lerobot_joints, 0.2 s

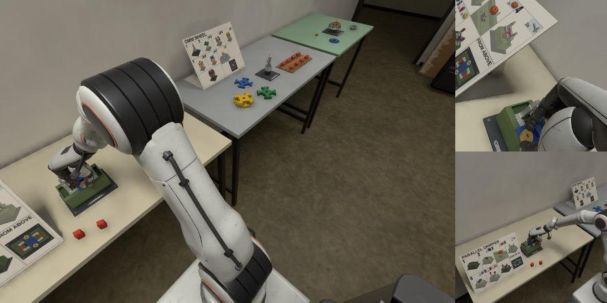R joints -2 23 108 54 29 -94, 681 121 97, 6 4 -100, 80 59 7, 8, tips 19 46 176, 23 86 178, 9 64 89, -14 61 79, -31 59 72. Torso joints 511. Base. Camera -6 98 756, 45 -50 -74, -74 -67 0
{"j1.pos": -1.5, "j2.pos": 23.4, "j3.pos": 108.0, "j4.pos": 54.0, "j5.pos": 29.4, "j6.pos": -94.3, "grip.pos": 6, "thumb_x.pos": 19.5, "thumb_y.pos": 46.2, "thumb_z.pos": 175.9, "index_x.pos": 22.8, "index_y.pos": 86.4, "index_z.pos": 177.6, "middle_x.pos": 9.4, "middle_y.pos": 63.9, "middle_z.pos": 88.7, "ring_x.pos": -14.0, "ring_y.pos": 61.5, "ring_z.pos": 79.1, "little_x.pos": -31.2, "little_y.pos": 59.4, "little_z.pos": 72.4, "t1.pos": 511.0, "forward.pos": 0.0, "left.pos": 0.0, "turn_left.pos": 0.0}

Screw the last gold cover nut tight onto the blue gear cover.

{"j1.pos": -1.7, "j2.pos": 23.2, "j3.pos": 108.3, "j4.pos": 54.5, "j5.pos": 28.8, "j6.pos": -93.9, "grip.pos": 6, "thumb_x.pos": 19.3, "thumb_y.pos": 44.7, "thumb_z.pos": 175.9, "index_x.pos": 22.2, "index_y.pos": 87.5, "index_z.pos": 177.7, "middle_x.pos": 9.3, "middle_y.pos": 64.0, "middle_z.pos": 88.6, "ring_x.pos": -14.1, "ring_y.pos": 61.9, "ring_z.pos": 78.8, "little_x.pos": -30.3, "little_y.pos": 58.6, "little_z.pos": 72.5, "t1.pos": 510.9, "forward.pos": 0.0, "left.pos": 0.0, "turn_left.pos": 0.0}
